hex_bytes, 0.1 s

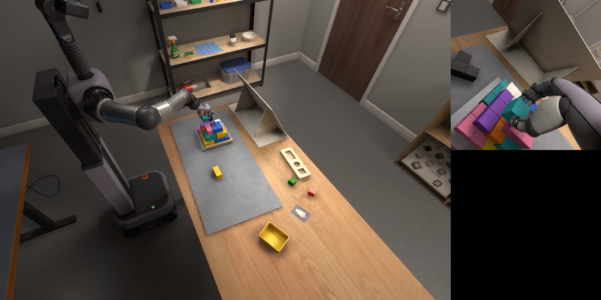R -121 854 971, 0 100 1, 93 0 36, 24, tips 13 22 104, 20 58 105, 5 58 105, -8 36 47. Base. Camera 1820, -1 76 65, 100 1 0

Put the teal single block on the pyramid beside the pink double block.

8087FC856800800800E45800800800800800800800800800800800800800800800
